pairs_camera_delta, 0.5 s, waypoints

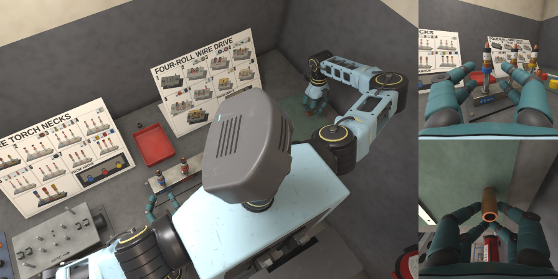R 426 -123 1245, 15 68 72, 87 -44 23, 20, tips 18 -16 130, 19 20 131, -19 7 130, -19 -3 131. L -151 191 1001, -11 -95 30, 99 -11 4, 42, tips 19 29 131, 19 -30 132, -19 -29 131, -19 29 131. Base. Camera 1079, -2 -50 -86

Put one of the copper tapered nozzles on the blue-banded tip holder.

R: position x=-5 y=-31 z=-59 grip=-14 thumb thumb_x=+0 thumb_y=+12 thumb_z=-4 index index_x=+0 index_y=-20 index_z=-8 middle middle_x=+0 middle_y=-18 middle_z=-9 ring ring_x=+0 ring_y=+19 ring_z=-11 | L: position x=+0 y=+0 z=+0 rotation rx=+0.0 ry=+0.1 rz=+0.0 grip=-1 thumb thumb_x=+0 thumb_y=+0 thumb_z=+0 index index_x=+0 index_y=+0 index_z=+0 middle middle_x=+0 middle_y=+0 middle_z=+0 ring ring_x=+0 ring_y=+0 ring_z=+0 | base forward=+0 left=+0 turn_left=+0.0
